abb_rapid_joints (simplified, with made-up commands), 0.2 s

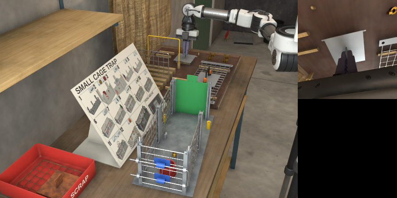R joints 72 93 -87 73 -78 93 -89, 744 -320 60, 0 17 -98, -100 -1 0, 3. Torso joints 575. Base. Camera 265 1237 732, 35 -78 -51, -92 -40 -2
MoveAbsJ [72.3,93.2,-87.3,73.4,-77.7,93.1,-88.7], v10, fine, tool0;
g_MoveTo 3.0;
Set_torso [574.7];
Set_base [0.0,0.0,0.0];

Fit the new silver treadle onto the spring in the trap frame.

MoveAbsJ [72.1,93.5,-87.0,72.9,-77.4,93.5,-88.9], v30, fine, tool0;
g_MoveTo 0.1;
Set_base [0.1,0.1,0.0];
